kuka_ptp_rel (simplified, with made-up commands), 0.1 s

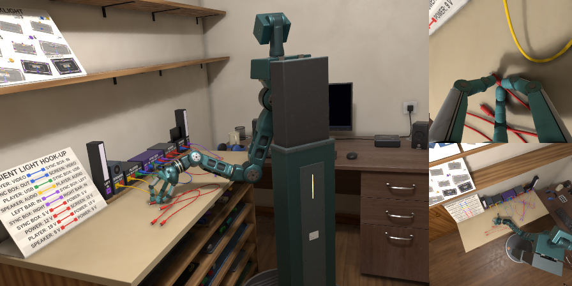R joints -71 14 104 31 -46 152, 190 536 835, -3 60 -80, 4 -80 -60, 9, tips 0 -18 152, 9 5 149, -9 5 149. Torso joints 575. Base. Camera -1232 844 1426, 89 -38 -25, -41 -91 -9

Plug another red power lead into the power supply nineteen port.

PTP_REL {A1 -0.01, A2 0.16, A3 0.30, A4 -0.24, A5 -0.40, A6 0.34}
GRIP(0.0)
